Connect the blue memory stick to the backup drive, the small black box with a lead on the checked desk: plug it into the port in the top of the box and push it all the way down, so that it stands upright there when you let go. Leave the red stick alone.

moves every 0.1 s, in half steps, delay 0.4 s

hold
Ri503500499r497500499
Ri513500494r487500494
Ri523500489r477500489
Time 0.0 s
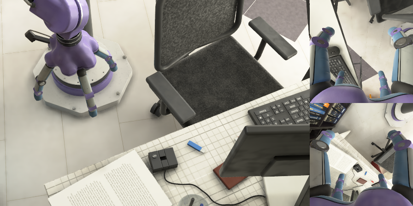C558 R460749423500600500588500547195t500390679i609500679m500609679r391500679 L641781622500600500448500415196t500610679i610500679m500390679r390500679

Ri526500486r474500486
Ri521500486r479500486
Ri514500489r486500489
Ri509500493r491500493
hold
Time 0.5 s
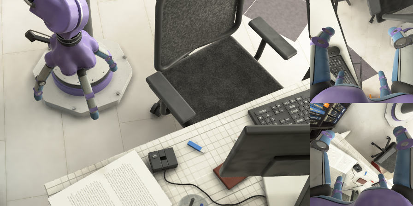C558 R460749423500600500588500547195t500390679i631500669m500609679r369500669 L641781622500600500448500415196t500610679i610500679m500390679r390500679

Rt500501500m500499500
R512488490497500493500t500512500m500488500
R534468474494500480500
R553456459492504466500t500510500m500489500
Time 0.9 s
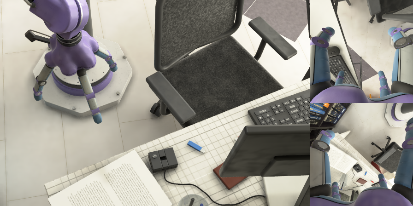C558 R460749423500600500588500547195t500390679i646500658m500609679r354500658 L641781622500600500448500415196t500610679i610500679m500390679r390500679

R566456454497508453500t500506499m500490499
R570468457503510444500t500505500m500489500
R567478462510512441500t500506500m500489500
R561490469511514443500t500507500m500488500
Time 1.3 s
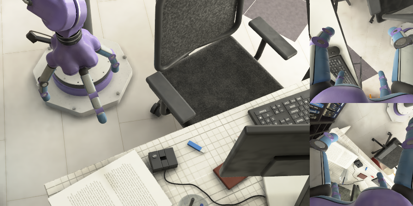C558 R467743418513599496588490546175t500403679i646500658m500597679r354500658 L641781622500600500448500415196t500610679i610500679m500390679r390500679

R556498472510514447500t500508500m500489500
R553504478512512451500t500508500m500489500
R547508477510512457500t500508500m500488500
R543508480510514459500t500508500m500488500
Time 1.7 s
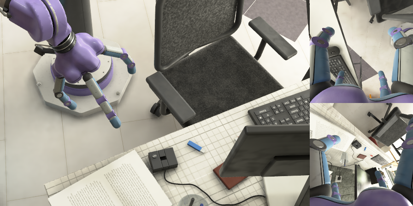C558 R481737410550587498581454537153t500410679i646500658m500584679r354500658 L641781622500600500448500415196t500610679i610500679m500390679r390500679

R538508481510514461500t500508500m500488500
R543512480510518459500t500508500m500488500
R551518477511520455500t500508500m500488500
R556524476511522453500t500511500m500488500
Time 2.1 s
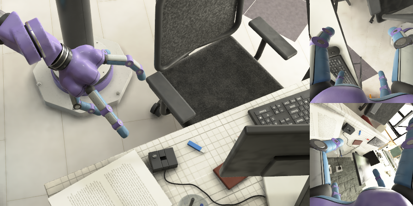C558 R492738406574567499565428526129t500421679i646500658m500569679r354500658 L641781622500600500448500415196t500610679i610500679m500390679r390500679

R561530479512526451500t500512500m500488500
R563534482513530454500t500512500m500487496
R564538484515534456500t500512500m500487491
R564540486514538458500t500512500m500489489
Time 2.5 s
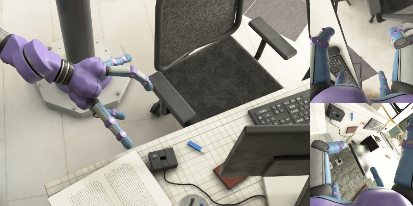C558 R502740401590542493543410512104t500431679i646500658m500555679r354500658 L641781622500600500448500415196t500610679i610500679m500390679r390500679

R562542488514542460500t500512498m500488488
R558540487517544465500t500512492m500489492
R553540488518546469500t500512489m500490495
R551542490522550472500t500511488m500493498
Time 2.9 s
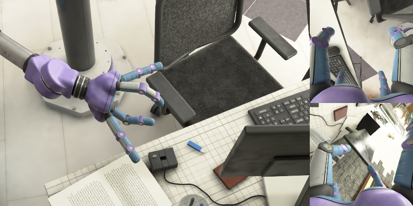C558 R516746397596514474513401495072t500447679i646500658m500539671r354500658 L641781622500600500448500415196t500610679i610500679m500390679r390500679

R552544494526556472500t500513491m500495499
R553542498529560475500m500497500
R550544504535560478500t500507498
R547544511538560483500t500504499
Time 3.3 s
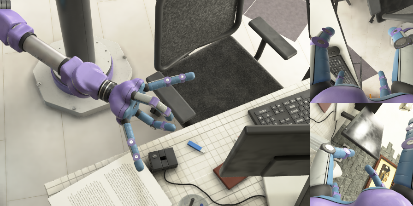C558 R527754393584498445486403482044t500463668i646500658m500527663r354500658 L641781622500600500448500415196t500610679i610500679m500390679r390500679

R545542519541558488500t500504500
R544538525546554493500t500494501i499500501m500496498r501500501
R542536527549550497500t500498500i500500499m500499500r500500499
R537534528555544501500t500502500i500500499r500500499
